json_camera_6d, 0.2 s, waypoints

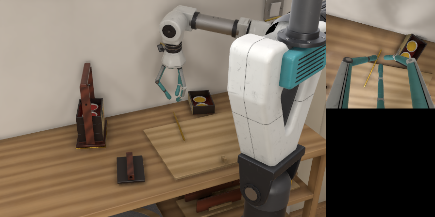R 43 -46 1646, 4 77 63, 100 -9 5, 23, tips 0 -18 199, 15 9 199, -16 9 199. Base. Camera 878, -1 -87 -50
{"arm": {"position": [0.043, -0.046, 1.646], "rotation": [-0.089, -0.627, 0.774, 0.995, -0.086, 0.045], "gripper": 0.023, "thumb": [0.000, -0.018, 0.199], "index": [0.015, 0.009, 0.199], "middle": [-0.016, 0.009, 0.199]}, "base": [0.000, 0.000, 0.000]}

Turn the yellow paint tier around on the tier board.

{"arm": {"position": [0.103, -0.059, 1.695], "rotation": [-0.094, -0.653, 0.752, 0.989, -0.145, -0.002], "gripper": 0.024, "thumb": [0.000, -0.018, 0.199], "index": [0.014, 0.008, 0.200], "middle": [-0.016, 0.010, 0.200]}, "base": [0.000, 0.000, 0.000]}
